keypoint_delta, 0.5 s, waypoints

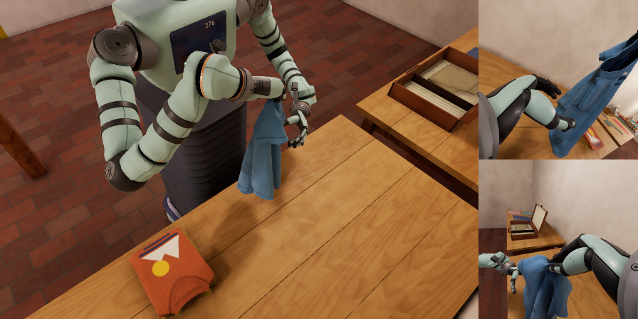R 75 461 549, 20 81 55, 98 -13 -16, 0, tips 13 34 105, 18 42 105, 4 39 106. L 136 706 652, -80 8 -59, -59 0 81, 53, tips 13 -7 104, 18 -72 105, 4 -73 105. Base. Camera 1713, 0 78 62, 100 0 0

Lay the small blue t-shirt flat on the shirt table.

R500500500t504534481i497477487m501487492 L461491468498499505504499497t500500500i500500500m500499500 B500500500
